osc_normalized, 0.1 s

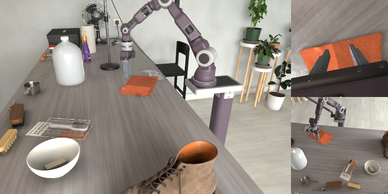R 468 -242 63, 0 0 -100, -43 -90 0, 55. Camera 631 966 510, -19 -88 -44, -98 22 0

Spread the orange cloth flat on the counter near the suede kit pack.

[-0.004, 0.000, -0.067, 0.000, 0.000, 0.000, 0.00]
